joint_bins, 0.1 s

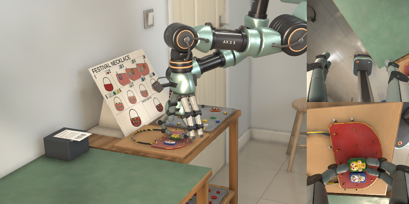R joints 2 7 76 4 -76 -130, 424 -300 29, 4 -6 -100, -63 78 -7, 37, tips 0 -29 130, 12 26 131, -12 26 131. L joints 41 -12 58 -9 -100 96, 614 135 243, 0 0 -100, 0 -100 0, 126, tips 0 75 145, 12 -74 147, -12 -74 147. Torso joints 945. Base. Camera 1195 1283 699, -38 -88 -29, -91 41 -4

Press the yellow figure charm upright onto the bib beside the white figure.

128 128 128 128 128 129 46 128 128 128 128 128 128 128 128 128 128 128 128 128 128 128 255 128 128 128 128 128 128 128 128 128 128 128 128 128
